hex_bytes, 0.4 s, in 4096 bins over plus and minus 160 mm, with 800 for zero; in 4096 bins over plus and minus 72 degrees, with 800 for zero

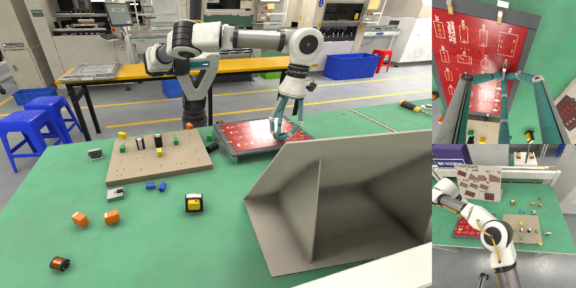R 214 369 644, -11 99 -4, -7 -5 -100, 2, tips 0 -10 199, 5 4 197, -5 4 198. Base. Camera 398, 0 53 85, 100 0 0

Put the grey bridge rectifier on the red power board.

8078038128047FD7F9FFF80080080081781E80C80D7F17FD800800800
